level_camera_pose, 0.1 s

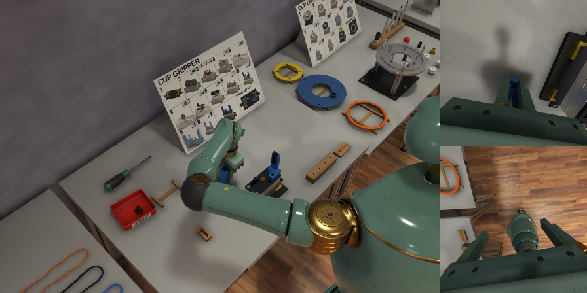R 756 952 880, 0 100 0, 82 0 -57, 110. L 20 1143 850, 0 100 0, 70 0 -71, 17. Base. Camera 1184, 0 76 65, 100 0 0
R689738470500600500582500443110 L505786462500600500570500429017 B500500500

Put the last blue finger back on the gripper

L505776462500600500570500429000
